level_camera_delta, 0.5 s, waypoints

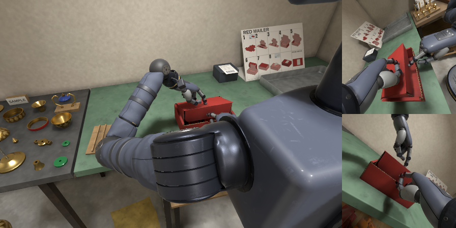R 160 545 583, -11 85 52, -20 -53 82, 0, tips 32 78 94, 29 112 121, 5 41 64, -10 38 59, -22 38 55. L 63 478 645, 9 99 -6, -85 5 -52, 0, tips 32 -78 95, 27 -109 122, 5 -40 64, -10 -38 58, -22 -37 54. Base. Camera 1444, -3 62 78, 100 4 0

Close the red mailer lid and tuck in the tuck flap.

R501503497500500500500t501500500i500500499m500500500r500500500l500500501 L502507498500501501500t500500500i504500500m500500501r500500500l501500500 B500500500
